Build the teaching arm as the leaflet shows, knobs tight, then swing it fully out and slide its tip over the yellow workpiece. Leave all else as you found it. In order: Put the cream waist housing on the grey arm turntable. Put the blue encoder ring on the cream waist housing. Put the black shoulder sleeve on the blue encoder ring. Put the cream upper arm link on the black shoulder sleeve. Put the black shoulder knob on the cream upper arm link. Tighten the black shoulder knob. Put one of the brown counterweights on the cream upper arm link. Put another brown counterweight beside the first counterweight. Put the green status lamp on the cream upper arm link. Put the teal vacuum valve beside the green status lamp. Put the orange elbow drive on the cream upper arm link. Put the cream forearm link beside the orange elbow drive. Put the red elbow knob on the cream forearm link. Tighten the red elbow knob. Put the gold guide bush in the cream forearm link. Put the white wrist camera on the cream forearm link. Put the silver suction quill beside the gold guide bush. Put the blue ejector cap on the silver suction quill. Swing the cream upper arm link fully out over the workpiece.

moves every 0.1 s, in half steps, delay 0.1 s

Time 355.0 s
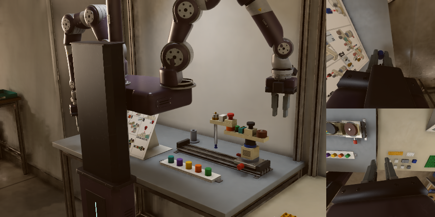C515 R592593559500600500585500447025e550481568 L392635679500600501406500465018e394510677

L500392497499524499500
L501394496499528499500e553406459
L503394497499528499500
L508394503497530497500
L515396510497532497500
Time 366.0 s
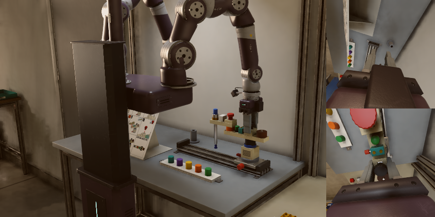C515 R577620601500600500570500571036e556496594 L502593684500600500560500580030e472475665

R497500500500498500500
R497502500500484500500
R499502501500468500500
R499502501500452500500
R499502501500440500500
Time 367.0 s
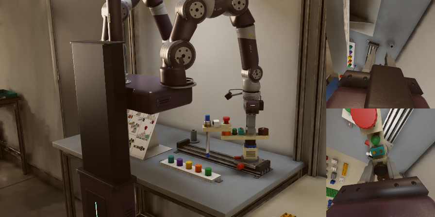C515 R577620601500600500504500600036e557496594 L502593684500600500560500580030e472475665

R499504501501436499500
R499504501500438500500
R499504501500444500500
R499504501500452500500
R499504501500460500500
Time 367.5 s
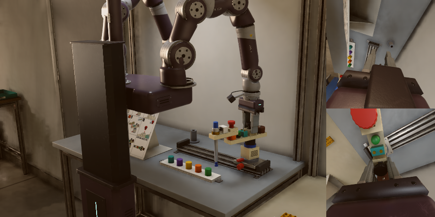C515 R577620601500600500447500585036e557496595 L502593684500600500560500580030e472475665

R499504501500468500500
R497504503500474500500
R484504515500486500500
R469504531
R454504545
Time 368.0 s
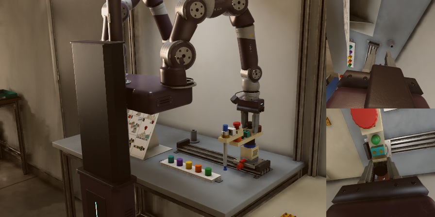C515 R576620602500600500427500569036e556496596 L502593684500600500560500580030e472475665

R447504555
R443504559
R444504560
R446506559
R449508559
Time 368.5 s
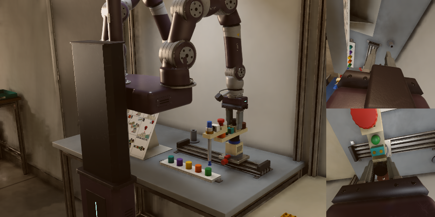C515 R562620616500600500428500569036e548495607 L502593684500600500560500580030e472475665

R451506556
R454504553
R460504545
R469504536
R477504525
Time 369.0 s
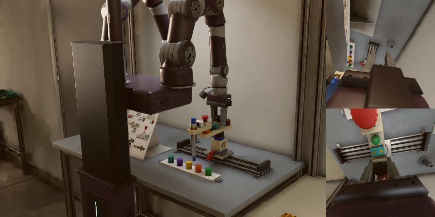C515 R548620629500600499428500569036e538495617 L502593684500600500560500580030e472475665

R486504517
R493506510
hold
hold
hold
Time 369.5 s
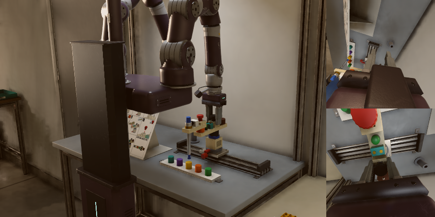C515 R545620633500600500427500569036e535495620 L502593684500600500560500580030e472475665

R500506503501494499518
hold
hold
R499496499500498500500
R496480496
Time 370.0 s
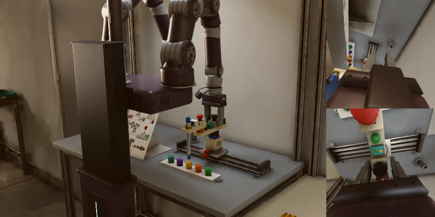C515 R545621634500600500426500567054e535495620 L502593685500600500560500580030e472475665

R494454494
R500432492500500500505
R509420483
R520420472500500500521
R536430459
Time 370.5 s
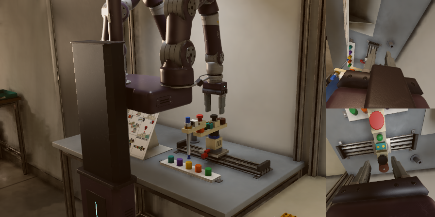C515 R546605631500600500426500567073e531484612 L502593684500600500560500580030e472475665

R544442454497500500508
R546450455497500500500
R543456461
R536462465
R529468469
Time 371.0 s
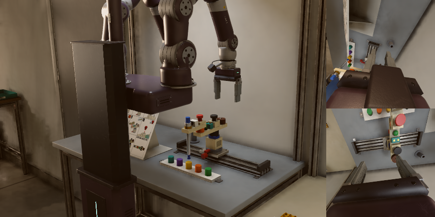C515 R558590620500600501426500567085e530474597 L502593684500600500560500580030e472475665

R523474475
R514482483
hold
hold
hold
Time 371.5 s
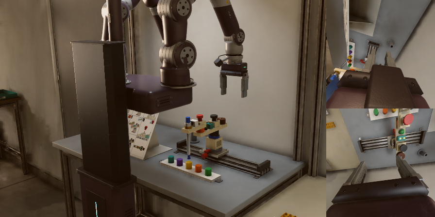C515 R563586615500600500426500567085e529472593 L502593684500600500560500580030e472475665

hold
R499498499
R500500497
hold
hold
hold
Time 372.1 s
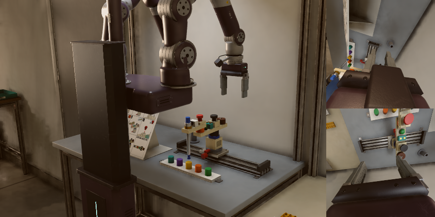C515 R563586615500600500426500567085e529472593 L502593684500600500560500580030e472475665

hold
hold
hold
hold
hold
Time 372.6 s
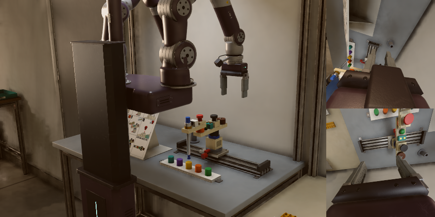C515 R563586615500600500426500567085e529472593 L502593684500600500560500580030e472475665

hold
hold
hold
hold
hold
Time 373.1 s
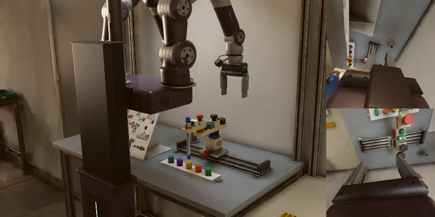C515 R563586615500600500426500567085e529472593 L502593684500600500560500580030e472475665

done
